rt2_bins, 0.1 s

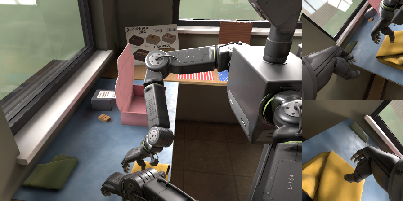R 478 5 44, 0 0 -100, 97 -22 0, 46, tips 13 10 104, 18 69 105, 3 69 105, -11 69 102, -23 71 92. L 515 169 130, 12 -13 -98, -71 69 -18, 29, tips 13 -19 104, 18 -59 106, 4 -60 105, -11 -60 102, -23 -62 92. Base. Camera 422 642 753, -1 -85 -52, -100 2 -1

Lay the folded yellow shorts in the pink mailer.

0 128 128 124 128 128 128 110 128 128 128 128 128 128 128 128 128 128 128 128 128 128 128 128 128 128 128 128 128 164 128 128 128 128 128 128 128 128 128 128 128 128 128 128 128 128 128 128
